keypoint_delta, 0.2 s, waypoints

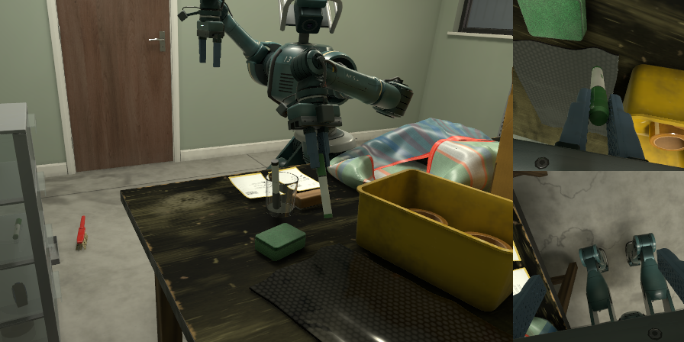R -145 136 1328, 0 100 0, -47 0 89, 110. L 148 277 798, 15 89 -42, 86 9 51, 17. Camera 450, 2 36 93, 100 -5 0

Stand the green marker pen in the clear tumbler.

R500500500 L499473542467506498497505514
